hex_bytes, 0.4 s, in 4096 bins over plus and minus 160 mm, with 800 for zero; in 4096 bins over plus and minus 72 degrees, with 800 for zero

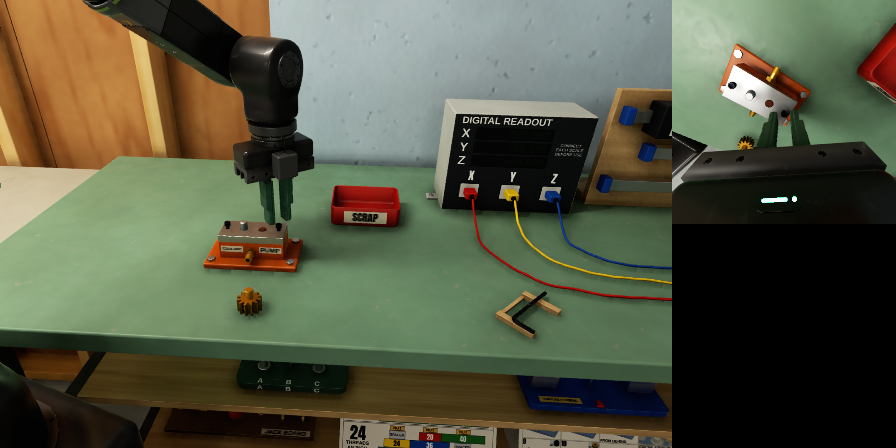R -87 333 620, 1 100 0, 83 -1 55, 17. Camera 415, 1 49 87, 100 -2 0

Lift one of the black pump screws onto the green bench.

80180381480280085BD7E
